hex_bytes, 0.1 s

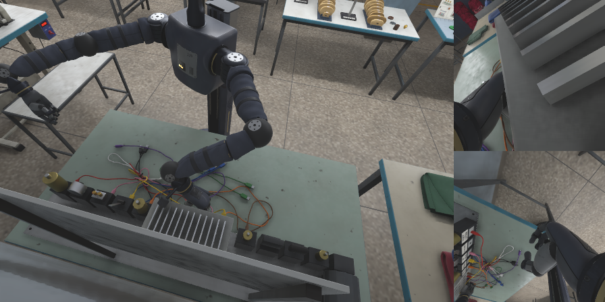R -680 709 620, 84 34 -41, -31 94 15, 10, tips 18 29 107, 18 65 108, 6 43 74, -10 41 66, -22 40 59. L -66 827 272, -6 98 -19, -96 0 28, 7, tips 18 -32 107, 18 -62 108, 6 -44 70, -10 -40 65, -21 -39 58. Base. Camera 862, 4 82 57, 100 -5 0

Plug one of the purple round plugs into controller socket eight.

800800800800800800E3E800800800800800800800800800800800800800800800800800800800800800E8580A7EF7FE800800800800808815800802813800800800800800800
